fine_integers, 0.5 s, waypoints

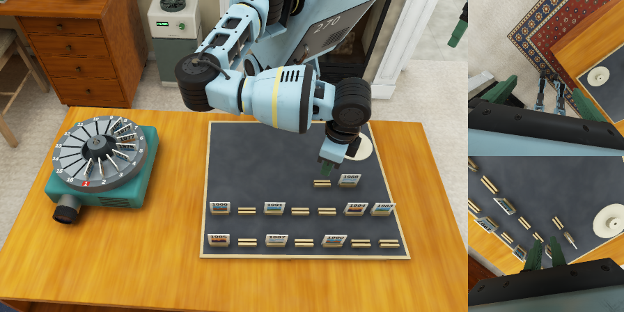R 460 -356 146, -1 0 -100, -50 86 0, 18. L 407 145 284, 0 0 -100, 0 -100 0, 110. Base. Camera 736 -804 818, -50 34 -80, 56 83 0
46046,-35567,14649,8172,-30222,-35,1781,40743,14503,28357,-31413,-19,5,11000,0,0,0

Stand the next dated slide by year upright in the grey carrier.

57672,-26236,11366,14444,-27900,-11,1781,40728,14509,28397,-31423,-22,1,11000,-12,-12,0
